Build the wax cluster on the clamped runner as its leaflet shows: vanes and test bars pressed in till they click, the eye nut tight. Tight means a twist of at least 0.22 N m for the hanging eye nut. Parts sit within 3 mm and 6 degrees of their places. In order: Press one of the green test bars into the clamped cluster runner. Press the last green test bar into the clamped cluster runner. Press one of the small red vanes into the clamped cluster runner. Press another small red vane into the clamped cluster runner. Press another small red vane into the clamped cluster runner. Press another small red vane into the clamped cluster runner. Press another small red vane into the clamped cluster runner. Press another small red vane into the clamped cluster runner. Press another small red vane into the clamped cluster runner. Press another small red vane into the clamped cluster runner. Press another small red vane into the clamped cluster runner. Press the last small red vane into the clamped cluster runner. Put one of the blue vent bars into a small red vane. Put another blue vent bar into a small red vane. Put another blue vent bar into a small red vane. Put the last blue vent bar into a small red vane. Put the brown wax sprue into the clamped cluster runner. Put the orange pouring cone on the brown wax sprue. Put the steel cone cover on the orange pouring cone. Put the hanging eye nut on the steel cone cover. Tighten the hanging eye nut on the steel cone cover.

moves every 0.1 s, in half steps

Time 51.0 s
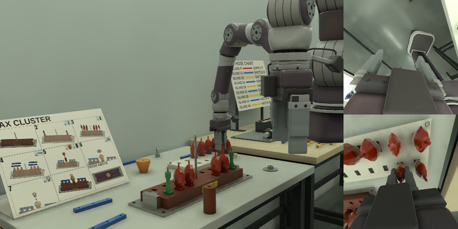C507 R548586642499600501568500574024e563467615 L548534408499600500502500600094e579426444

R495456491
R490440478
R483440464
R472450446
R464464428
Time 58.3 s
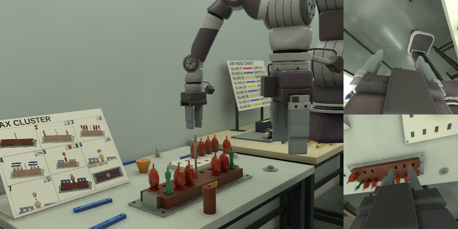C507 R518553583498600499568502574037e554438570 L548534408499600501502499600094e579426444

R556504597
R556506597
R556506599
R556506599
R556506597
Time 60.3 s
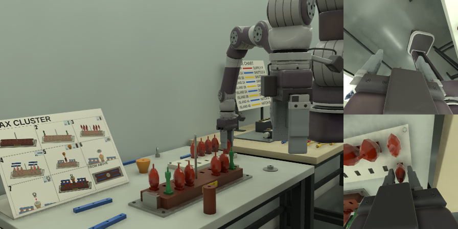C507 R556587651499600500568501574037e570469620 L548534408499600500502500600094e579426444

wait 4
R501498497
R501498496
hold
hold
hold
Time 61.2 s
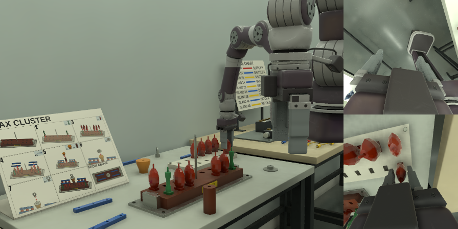C507 R556587651499600501568500574037e570469620 L548534408499600500502500600094e579426444

R502498499500500500463
hold
hold
hold
R499482496
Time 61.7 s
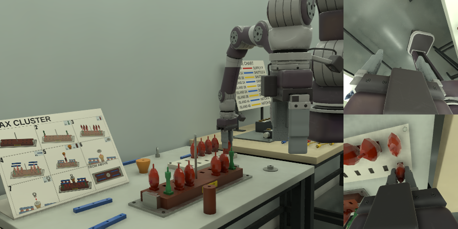C507 R556587651499600500568500574024e570469620 L548534408499600500502500600094e579426444

R495454491
R490440478
R482442462
R472452446
R462464429
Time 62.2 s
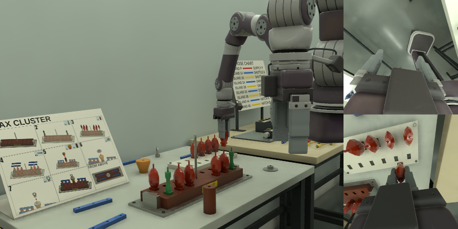C507 R551573641499600501568500574024e568457612 L548534408499600500502500600094e579426444

R455478416
R453490409
R453498404
R451500403
R451502403
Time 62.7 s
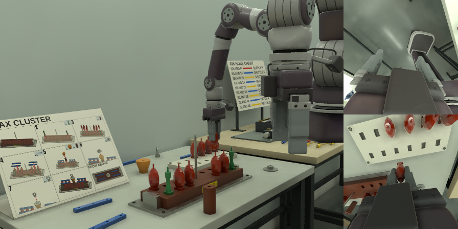C507 R537571616499600501568500574024e558451598 L548534408499600500502500600094e579426444

R451502403498500501500
R451502403
R451504405
R451504405
R452502402
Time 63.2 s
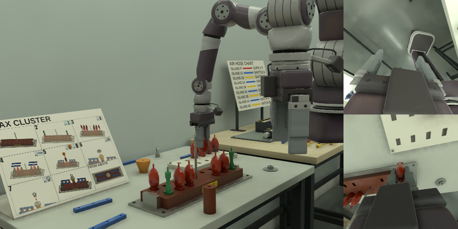C507 R523573591499600501568500573024e547451581 L548534408499600500502500600094e579426444

R451502403
R451502405
R453504404
R451504405498500501500
R451502405
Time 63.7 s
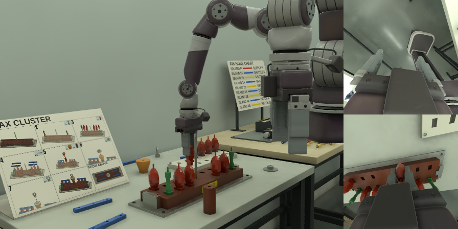C507 R509574565499600501568500573024e539453563 L548534408499600500502500600094e579426444

R451502405
R453504404
R453504404
R452502407
R456502414
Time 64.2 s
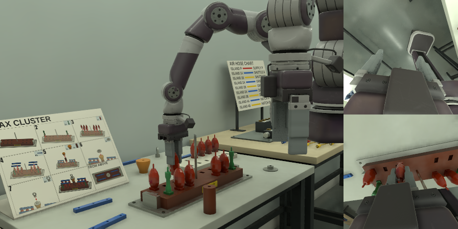C507 R496575539499600501568500573024e534459547 L548535408499600500502500600094e579426444

R462502422
R468502435
R478500457
R491498482
R499498496
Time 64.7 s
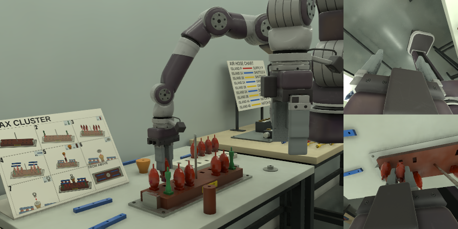C507 R489575527499600500568501573024e531464539 L548535408499600500502500600094e579426444

hold
hold
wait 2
R502498506
hold
hold
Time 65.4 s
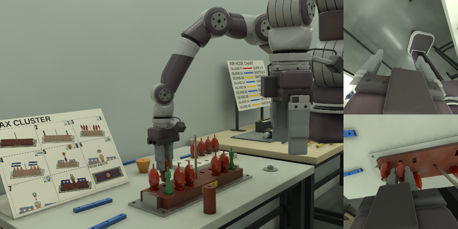C507 R489575527499600500568501573024e531464539 L548535408499600500502500600094e579426444

hold
R504508501
R504516501498500501500
R502520499
R503520501
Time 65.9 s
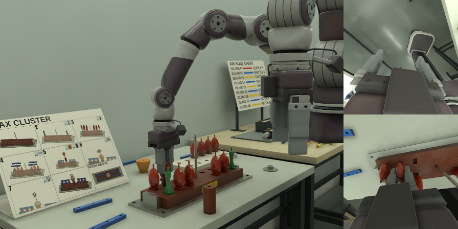C507 R490578527499600499568501573024e530466539 L548535408499600500502500600094e579426444

R503522501
R503522501
R503514501
hold
hold
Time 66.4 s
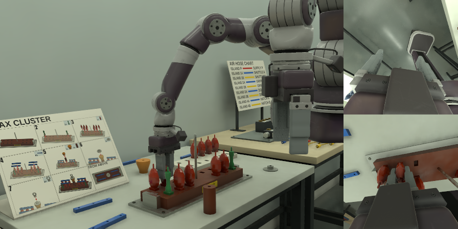C507 R490582527498600500568501573024e529469538 L548534408499600500502500600094e579426444

R503508501499500498515
R503508501499500498513
hold
hold
R503492501
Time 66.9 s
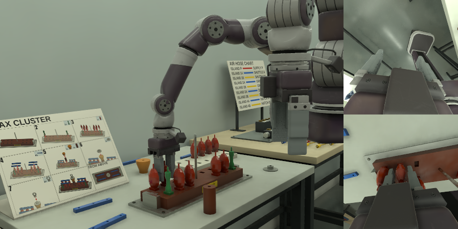C507 R489583527500600499568501573037e529470538 L548535408499600500502500600094e579426444

R503466501
R503438503
R503422508
R503418516500500500500
R510424533
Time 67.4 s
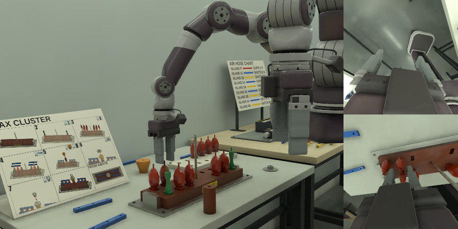C507 R490568529499600499568501573037e534458541 L548535408499600501502500600094e579426444

R514434550
R519446572
R523456587
R526466597
R528478603
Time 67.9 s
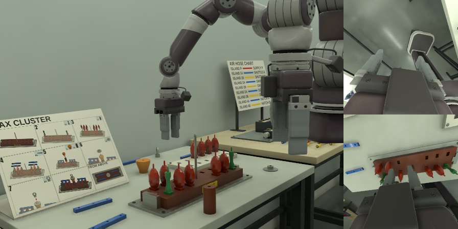C507 R495554548498600499568502574037e542446553 L548534408499600501502499600094e579426444

R529488604
R529492604
R529498604
R529502606
R529504606
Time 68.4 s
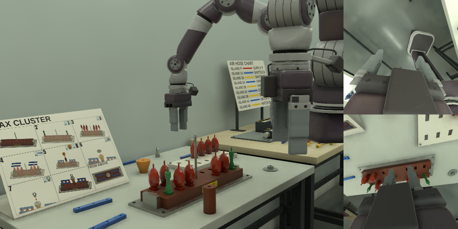C507 R503553576499600499568502574037e547443568 L548534408499600501502499600094e579426444

R529506604
R529508604
R529508604
R529508604
R531510604
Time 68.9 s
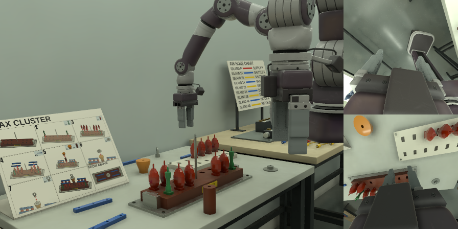C507 R510555605499600499568501574037e550446583 L548534408499600501502500600094e579426444

R530516602
R526526597
R524540585
R521554571
R515570554
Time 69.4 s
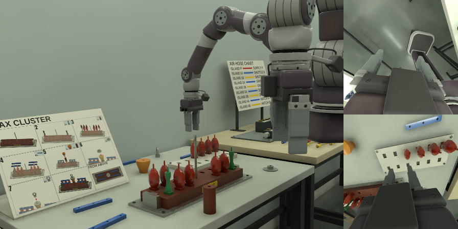C507 R517564629499600499568501574037e551455599 L548534408499600500502500600094e579426444

R512580538
R510576522
R506566511
R503554503
R502542499503500501500
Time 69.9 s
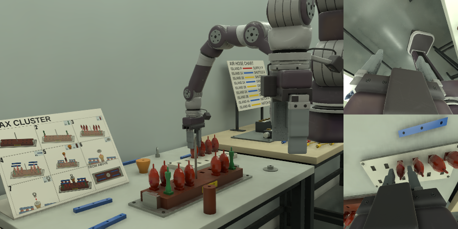C507 R519584635500600499568501573037e547470606 L548534408499600500502500600094e579426444

R502524499
hold
hold
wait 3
R501498497
hold
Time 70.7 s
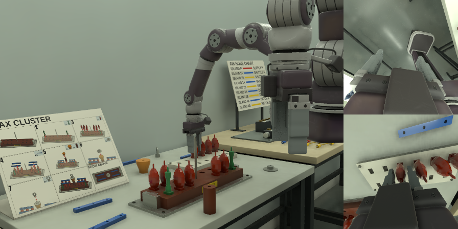C507 R518587635499600500568500573037e547473607 L548534408499600500502500600094e579426444

hold
hold
R501498497500500500463
hold
hold
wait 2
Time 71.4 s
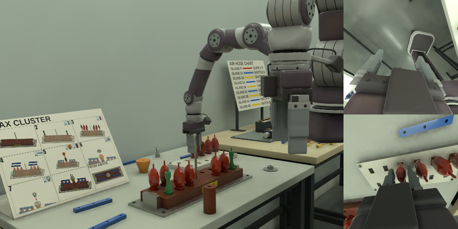C507 R518587634499600500568500573036e546473607 L548534408499600500502500600094e579426444

hold
hold
R502498499
R501482497
R501456491
R497442480
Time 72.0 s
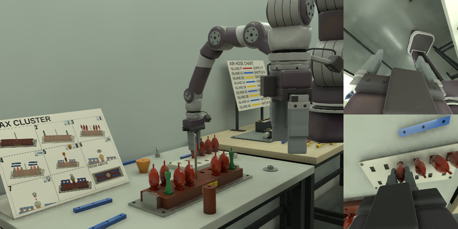C507 R518583634499600501568500573024e547469605 L548534408499600500502500600094e579426444

R495444462
R491452444
R486464426
R484478412
R483490404
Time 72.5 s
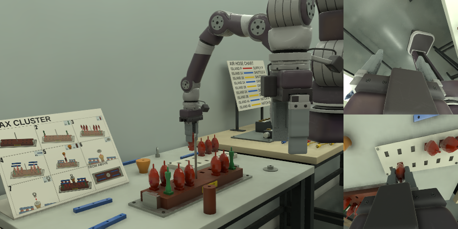C507 R515572617499600501568500573024e546457594 L548534408499600500502500600094e579426444

R481498400
R481502399
R481504399
R481504399
R483504398
